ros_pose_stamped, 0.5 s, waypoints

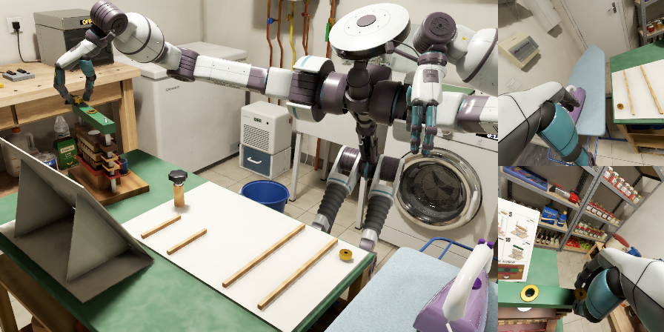R 707 -701 267, 0 1 -100, 72 -69 0, 22, tips 21 37 153, 34 79 154, 9 79 154. L 514 251 286, 0 0 -100, -94 -34 0, 119, tips 21 14 152, 30 -130 154, 6 -130 154. Camera 1583 394 684, -78 -44 -44, -50 87 3
right_pose: {position: {x: 0.7070, y: -0.7013, z: 0.2666}, orientation: {x: -0.920, y: -0.393, z: -0.003, w: 0.004}}
right_gripper: {position: 0.0217}
right_thumb: {thumb_x: 0.0209, thumb_y: 0.0369, thumb_z: 0.1526}
right_index: {index_x: 0.0339, index_y: 0.0791, index_z: 0.1544}
right_middle: {middle_x: 0.0092, middle_y: 0.0790, middle_z: 0.1537}
left_pose: {position: {x: 0.5139, y: 0.2512, z: 0.2859}, orientation: {x: 0.819, y: -0.574, z: -0.001, w: 0.001}}
left_gripper: {position: 0.1190}
left_thumb: {thumb_x: 0.0214, thumb_y: 0.0136, thumb_z: 0.1519}
left_index: {index_x: 0.0299, index_y: -0.1296, index_z: 0.1536}
left_middle: {middle_x: 0.0058, middle_y: -0.1301, middle_z: 0.1545}

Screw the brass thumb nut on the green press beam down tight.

right_pose: {position: {x: 0.7076, y: -0.7010, z: 0.2673}, orientation: {x: -0.963, y: -0.268, z: 0.000, w: 0.001}}
right_gripper: {position: 0.0233}
right_thumb: {thumb_x: 0.0210, thumb_y: 0.0366, thumb_z: 0.1517}
right_index: {index_x: 0.0339, index_y: 0.0802, index_z: 0.1544}
right_middle: {middle_x: 0.0093, middle_y: 0.0800, middle_z: 0.1538}
left_pose: {position: {x: 0.5143, y: 0.2514, z: 0.2858}, orientation: {x: 0.819, y: -0.574, z: 0.000, w: 0.001}}
